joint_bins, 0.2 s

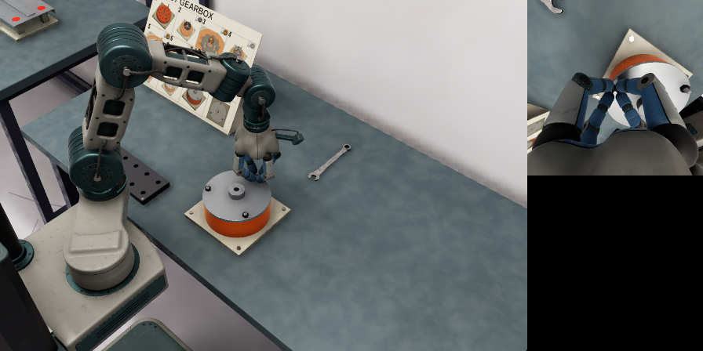R joints -48 80 15 109 0 56 163, 476 -71 953, 0 0 -100, -97 26 0, 12, tips 0 -16 156, 15 0 156, 0 15 156, -15 0 156. Torso joints 589. Base. Camera -242 -740 1966, 52 46 -72, 67 -74 0

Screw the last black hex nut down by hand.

128 128 128 128 128 128 128 23 128 128 128 129 128 128 128 128 128 128 128 128 128 128 128 128
